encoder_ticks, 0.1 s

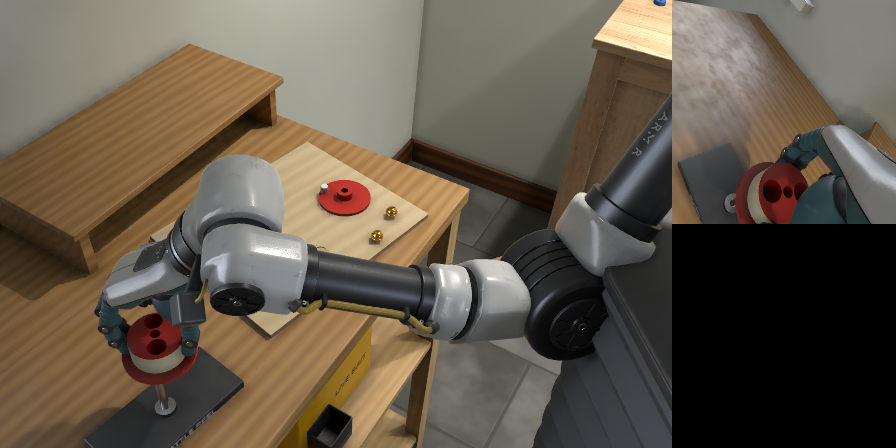R joints 23 -11 88 -21 -75 16, 561 -191 939, 0 -1 -100, 96 -28 1, 50, tips 15 13 124, 24 78 125, 6 78 125, -10 43 56, -22 42 51. Torso joints 435. Camera 433 301 1548, -9 -73 -68, -99 12 1
2311,1925,3053,1804,1190,2229,50,15,13,124,24,78,125,6,78,125,-10,43,56,-22,42,51,435

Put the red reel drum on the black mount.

2310,1929,3058,1827,1190,2201,36,17,38,120,22,65,123,6,67,122,-11,42,56,-21,42,51,435
